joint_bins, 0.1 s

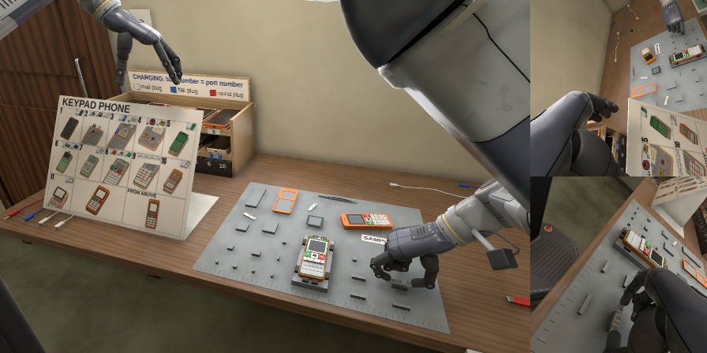R joints -89 -49 78 65 92 -78 -116, 317 -374 835, 0 0 -100, 0 100 0, 21, tips 17 21 107, 17 71 108, 6 44 65, -10 41 58, -21 40 53. L joints 62 61 -62 107 86 -90 -29, 429 195 1153, 0 0 -100, -42 91 0, 96, tips 15 12 123, 21 -106 124, 4 -106 125, -13 -107 122, -28 -104 102. Torso joints 730. Base. Camera -141 -245 1294, 83 25 -49, 29 -96 1

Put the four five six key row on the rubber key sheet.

132 127 126 141 126 128 138 16 128 128 128 128 128 128 128 128 128 128 128 128 128 128 128 128 128 128 128 128 128 128 255 128 128 128 128 128 128 128 128 128 128 128 128 128 128 128 128 128 128 128
